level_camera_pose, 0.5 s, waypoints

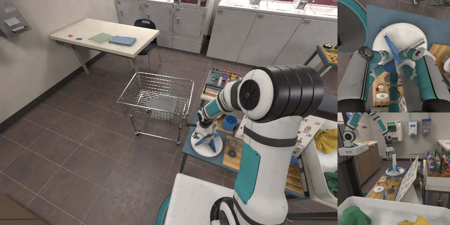R 217 770 415, 12 99 6, 91 -13 39, 41, tips 0 -29 147, 27 -9 146, 17 23 146, -17 23 147, -27 -9 147. Base. Camera 1644, 0 79 62, 100 0 0
R554693354512599506591487539041t500500500i500500500m500500500r500500500l500500500 B500500500

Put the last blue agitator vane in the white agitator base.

R560658347510599505583489554042i501500500m500501500
